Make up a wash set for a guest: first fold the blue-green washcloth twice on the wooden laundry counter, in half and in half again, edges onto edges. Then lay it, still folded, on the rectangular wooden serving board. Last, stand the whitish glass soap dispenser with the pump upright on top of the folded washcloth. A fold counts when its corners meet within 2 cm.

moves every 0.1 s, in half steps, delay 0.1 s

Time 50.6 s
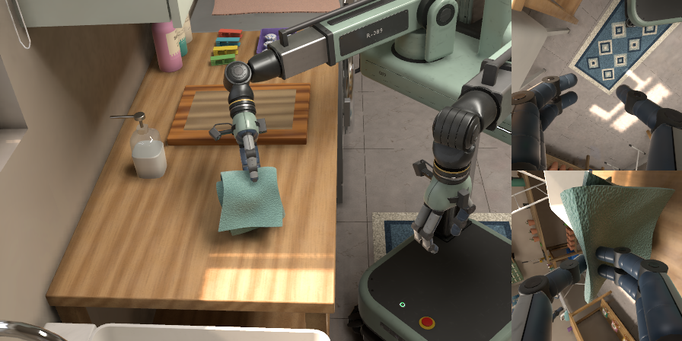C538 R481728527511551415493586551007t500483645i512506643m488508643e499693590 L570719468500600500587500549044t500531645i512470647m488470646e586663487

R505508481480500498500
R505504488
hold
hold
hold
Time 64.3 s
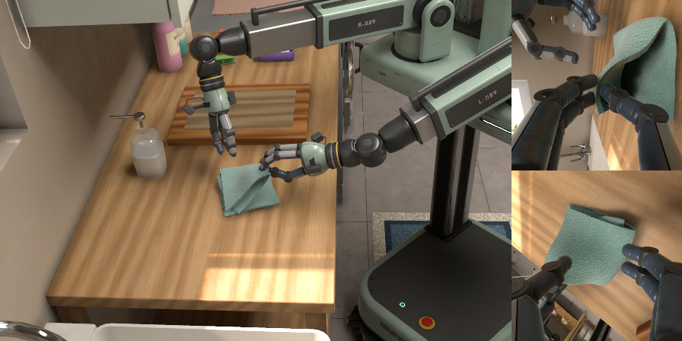C538 R464734566514592463463540584057t500463645i512537646m488537646e481679597 L488737551404523516524597502001t500512646i512494648m488495647e571714547

R494492448543482515500
R495492447543482515500
R500496447543482515500
R503498448543484515500
R506500450542484513500
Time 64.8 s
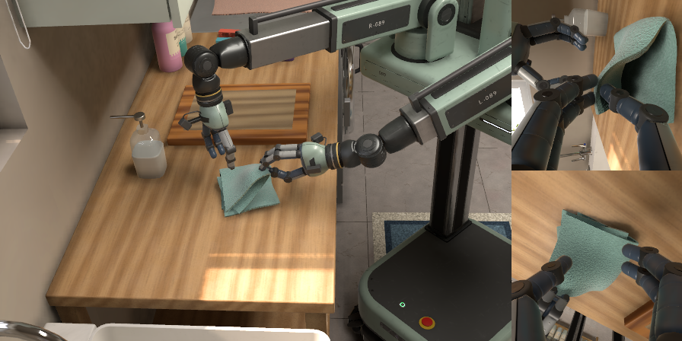C538 R462733556507600494450508586057t500463645i512537646m488537646e482674571 L488737551404522516523597501001t500512646i512493648m488495647e571714547

R509502451544484512500
R512506452545484514500
R516508452545484514500
R522512453543482515500
R526514453543482515500
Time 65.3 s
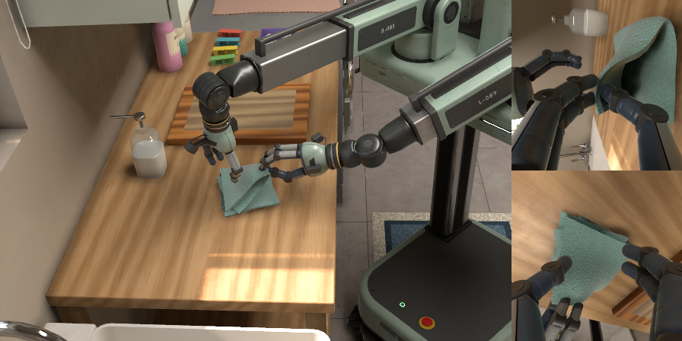C538 R464734547496596526441477577057t500463645i512537646m488537646e487676547 L488737551404522516523597501001t500512646i512493648m488495647e571714547

R529518454543482515500
R530520455543484515500
R532524459545484514500
R535530464542484513500
R539540475538486510500
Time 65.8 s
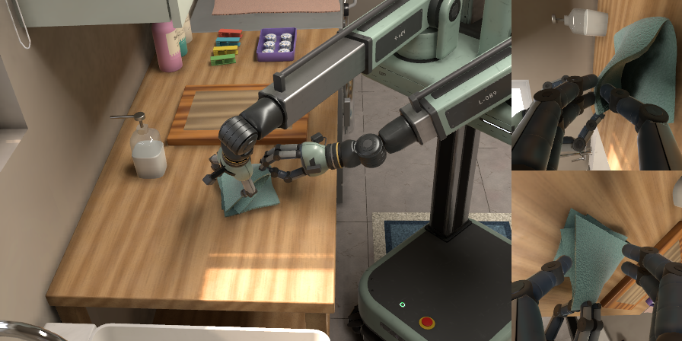C538 R469738539483583553436449558057t500463645i512537646m488537646e498687525 L488737551404522516523597501001t500512646i512493648m488495647e571714547

R540548489531488510500
R535548501523490508500
R529542506517494506500
R520528507
hold
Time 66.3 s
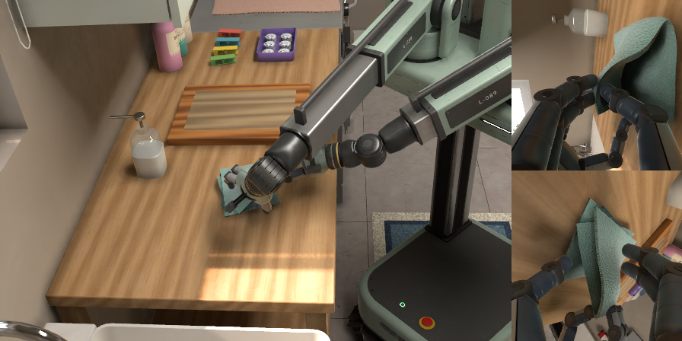C538 R476747538475571565436437544057t500463645i512537646m488537646e508700518 L488737551404522516523597501001t500512646i512493648m488495647e571714547

hold
hold
hold
R499502510500498500500t500503500i500498500m500498500
R497504518t500513498i500491499m500490499
R495506528t500505500i500497500m500496500
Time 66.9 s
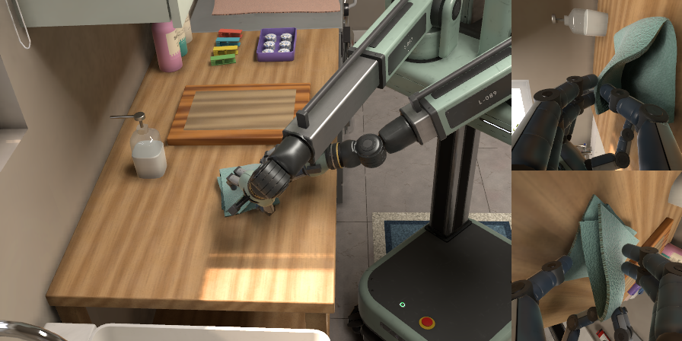C538 R476748540474571565436437543050t500467645i512534646m488534646e508701520 L488737551404522516523597501001t500512646i512493648m488495647e571714547

R496506532t500515497i500488498m500488498
R496506534t500495501i500502501m500502501
R496504532i500503501
R492502523497506502500
R489498513491514505500
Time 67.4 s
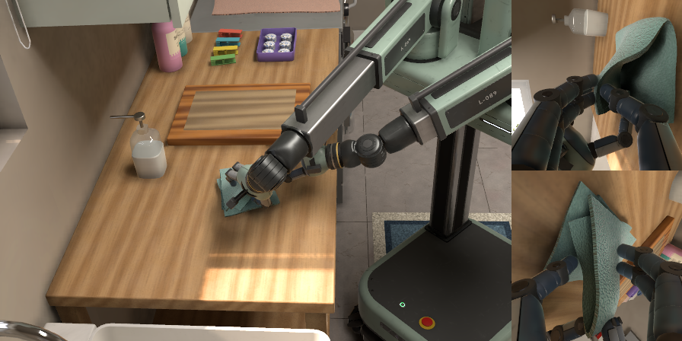C538 R474749546474571565436437544048t500467645i512532647m488532647e507702526 L488737551404522516523597501001t500512646i512494648m488495647e571714547

R485494506488522507500
R486492503486526508500
R486492503484528509500
R486492503484530509500
R487492501483532510500
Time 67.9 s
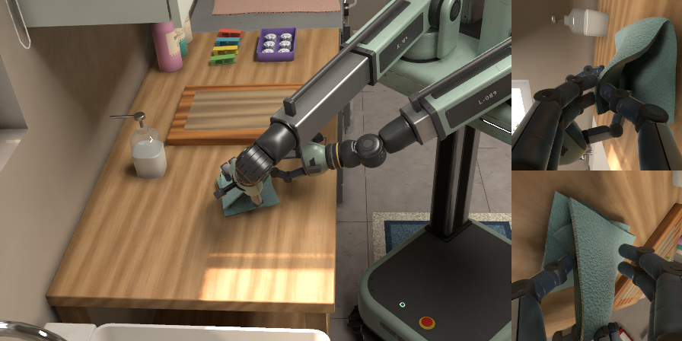C538 R471747547482577562449439560050t500466645i512533647m488533647e500698528 L488737551404522516523597501001t500512646i512494648m488495647e571714547

R488492502483532510500
R490494503483532510500
R494494501483532510500
R497496502484530509500
R498496504486526508500
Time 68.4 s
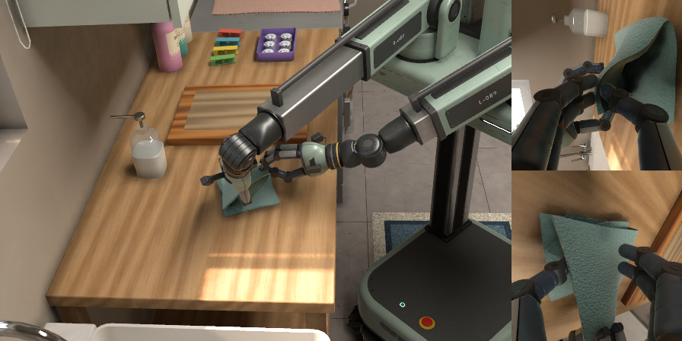C538 R468746548490583555469445577050t500466645i512533647m488533647e494693532 L488737551404522516523597501001t500512646i512494648m488495647e571714547

R499500503490520506500
R503500501493514504500
hold
hold
R503500501
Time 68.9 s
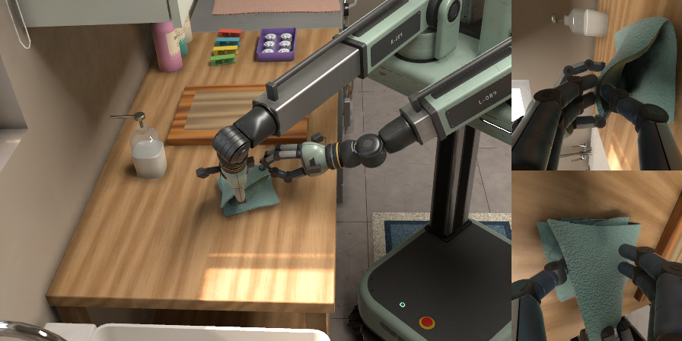C538 R468746548493585552479448583050t500466645i512533647m488533647e492692534 L488737551404522516523597501001t500512646i512494648m488495647e571714547

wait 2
R504504491503498501500
R508506482504494500500
R515508470508488498500
R522506467510480494500
R528506468514474492500
